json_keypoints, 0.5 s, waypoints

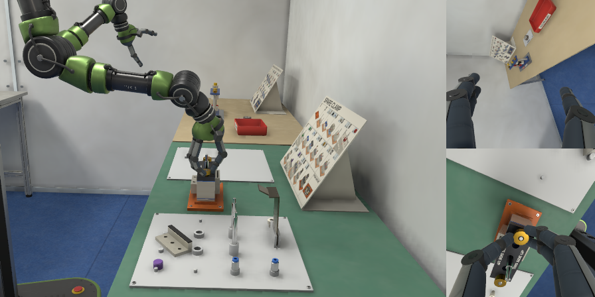R 552 -332 908, -2 0 -100, -98 -21 2, 15, tips 0 -18 145, 12 14 145, -12 15 146. L 469 491 1189, 71 50 -50, -41 -28 -87, 126, tips 0 75 145, 12 -74 147, -12 -74 147. Base. Camera 297 -1366 1282, 27 92 -28, 96 -27 4
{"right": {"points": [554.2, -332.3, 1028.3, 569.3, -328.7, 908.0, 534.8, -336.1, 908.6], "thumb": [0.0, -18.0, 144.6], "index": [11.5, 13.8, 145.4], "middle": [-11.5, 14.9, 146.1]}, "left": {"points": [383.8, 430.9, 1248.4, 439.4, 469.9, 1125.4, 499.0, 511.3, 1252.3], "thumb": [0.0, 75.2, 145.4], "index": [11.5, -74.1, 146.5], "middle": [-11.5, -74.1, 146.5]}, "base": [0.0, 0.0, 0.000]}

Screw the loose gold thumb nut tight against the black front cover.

{"right": {"points": [552.1, -332.1, 1029.7, 562.3, -332.2, 909.7, 542.0, -331.5, 909.7], "thumb": [0.0, 2.0, 136.2], "index": [11.5, 2.4, 141.1], "middle": [-11.5, 0.6, 140.6]}, "left": {"points": [383.5, 430.3, 1248.6, 439.1, 469.4, 1125.7, 498.6, 510.7, 1252.6]}}
